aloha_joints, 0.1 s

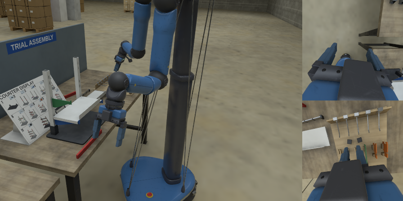R joints 84 7 86 18 -82 -56, 192 -643 905, 32 -14 -94, -48 -88 -3, 24. L joints 45 0 112 0 -92 6, 378 512 1008, 24 25 -94, 77 -64 3, 94. Torso joints 831. Base. Camera 437 1292 1537, -25 -87 -42, -97 26 4
[0.780, -0.005, 1.959, -0.007, -1.602, 0.098, 1.00, 1.472, 0.115, 1.493, 0.317, -1.431, -0.980, 0.26, 0.831, 0.000, 0.000, 0.000]

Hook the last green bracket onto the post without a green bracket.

[0.780, -0.004, 1.958, -0.008, -1.601, 0.099, 1.00, 1.560, 0.107, 1.420, 0.315, -1.370, -1.079, 0.26, 0.831, 0.000, 0.000, 0.000]
